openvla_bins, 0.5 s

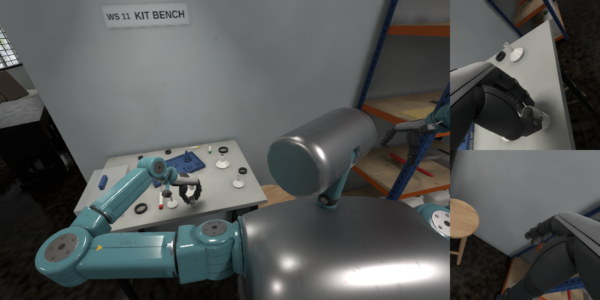R 586 5 682, 4 84 53, -7 -53 85, 96, tips 15 -12 123, 21 106 124, 4 106 125. L -127 186 771, 5 84 54, -78 37 -51, 17, tips 16 -30 125, 21 -62 125, 4 -61 126. Base. Camera 616, -4 -84 -53

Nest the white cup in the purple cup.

128 128 128 128 128 128 255 128 128 128 128 128 128 128 128 128 124 90 105 128 127 128 5 128 128 128 128 128 128 128 128 128 128 128 128
